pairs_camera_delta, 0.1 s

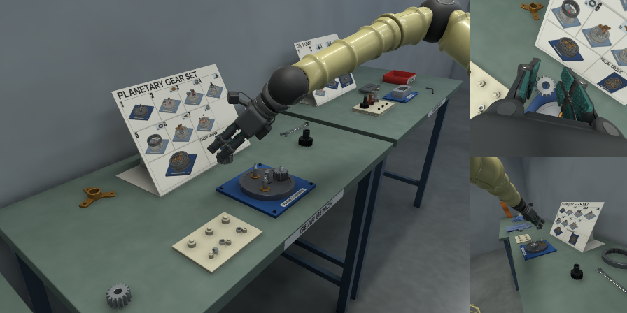R -32 -25 918, -65 57 50, 30 -42 86, 41. Base. Camera 530, 0 -90 -44

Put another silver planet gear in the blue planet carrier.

position x=+39 y=-9 z=+31 rotation rx=+0.4 ry=+2.5 rz=+0.6 grip=-10 | base forward=+0 left=+0 turn_left=+0.0
